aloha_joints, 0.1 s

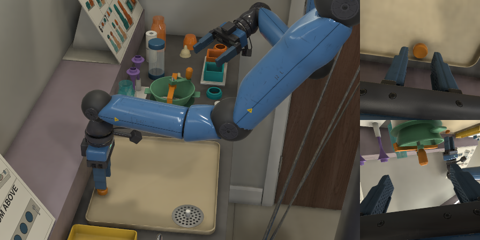R joints 58 -10 107 71 -107 -89, 375 -311 180, 63 70 -35, -74 67 0, 94. L joints -6 25 67 0 -92 8, 580 166 54, 0 0 -100, -5 100 0, 39. Torso joints 806. Base. Camera 225 1248 1034, 12 -81 -58, -99 -16 3
[-0.097, 0.429, 1.172, 0.004, -1.604, 0.142, 0.41, 1.017, -0.171, 1.862, 1.238, -1.876, -1.554, 1.00, 0.806, 0.000, 0.000, 0.000]

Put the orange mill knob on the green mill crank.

[-0.096, 0.440, 1.138, 0.004, -1.582, 0.141, 0.41, 1.017, -0.171, 1.862, 1.238, -1.876, -1.554, 1.00, 0.806, 0.000, 0.000, -0.001]
